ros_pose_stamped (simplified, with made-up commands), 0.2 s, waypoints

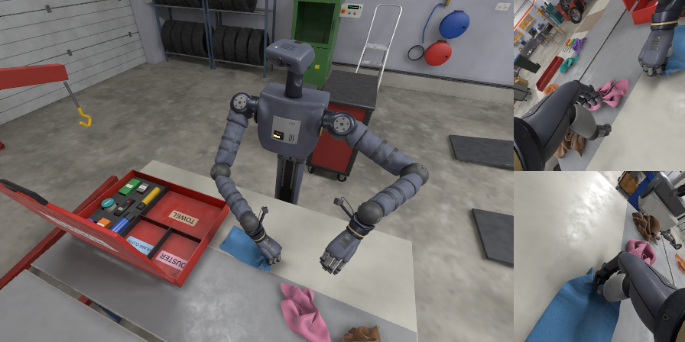R 503 91 16, -1 -5 -100, 11 99 -5, 0, tips 16 40 123, 21 54 125, 4 56 125, -13 50 122, -28 52 109. L 519 316 183, 1 0 -100, -87 50 -1, 50, tips 15 -15 125, 21 -79 126, 4 -79 126, -13 -80 122, -28 -82 110. Base. Camera 1011 229 982, -69 -28 -67, -38 92 1
right_pose: {position: {x: 0.5032, y: 0.0910, z: 0.0157}, orientation: {x: -0.055, y: -0.998, z: 0.027, w: 0.003}}
right_gripper: {position: 0.0000}
right_thumb: {thumb_x: 0.0158, thumb_y: 0.0403, thumb_z: 0.1230}
right_index: {index_x: 0.0213, index_y: 0.0539, index_z: 0.1254}
right_middle: {middle_x: 0.0041, middle_y: 0.0562, middle_z: 0.1248}
right_ring: {ring_x: -0.0129, ring_y: 0.0502, ring_z: 0.1217}
right_little: {little_x: -0.0275, little_y: 0.0521, little_z: 0.1092}
left_pose: {position: {x: 0.5192, y: 0.3157, z: 0.1826}, orientation: {x: -0.501, y: 0.866, z: -0.003, w: 0.002}}
left_gripper: {position: 0.0496}
left_thumb: {thumb_x: 0.0148, thumb_y: -0.0146, thumb_z: 0.1245}
left_index: {index_x: 0.0213, index_y: -0.0792, index_z: 0.1256}
left_middle: {middle_x: 0.0038, middle_y: -0.0793, middle_z: 0.1258}
left_ring: {ring_x: -0.0128, ring_y: -0.0798, ring_z: 0.1217}
left_little: {little_x: -0.0278, little_y: -0.0818, little_z: 0.1096}
base: {forward: 0.0000, left: 0.0000, turn_left: 0.000}

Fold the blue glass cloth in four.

right_pose: {position: {x: 0.5040, y: 0.0891, z: 0.0217}, orientation: {x: -0.055, y: -0.998, z: 0.028, w: 0.002}}
right_thumb: {thumb_x: 0.0167, thumb_y: 0.0550, thumb_z: 0.1167}
right_index: {index_x: 0.0202, index_y: 0.0428, index_z: 0.1211}
right_middle: {middle_x: 0.0039, middle_y: 0.0526, middle_z: 0.1233}
right_ring: {ring_x: -0.0129, ring_y: 0.0497, ring_z: 0.1217}
left_pose: {position: {x: 0.5198, y: 0.3147, z: 0.1834}, orientation: {x: -0.503, y: 0.865, z: -0.003, w: 0.002}}
left_gripper: {position: 0.0492}
left_thumb: {thumb_x: 0.0150, thumb_y: -0.0149, thumb_z: 0.1245}
left_index: {index_x: 0.0213, index_y: -0.0794, index_z: 0.1256}
left_middle: {middle_x: 0.0038, middle_y: -0.0786, middle_z: 0.1258}
left_ring: {ring_x: -0.0127, ring_y: -0.0800, ring_z: 0.1217}
left_little: {little_x: -0.0277, little_y: -0.0814, little_z: 0.1096}
